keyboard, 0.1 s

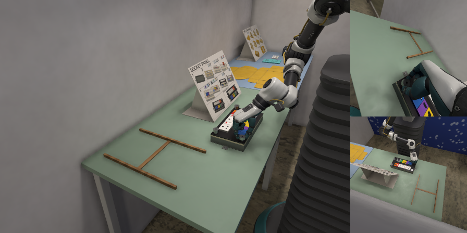R 252 533 779, -1 100 0, -100 -1 -3, 9, tips 16 30 125, 15 63 126, 7 44 70, -10 42 63, -22 41 57. Base. Camera 599, -2 48 87, 100 4 0

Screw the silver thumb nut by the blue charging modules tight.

> z7
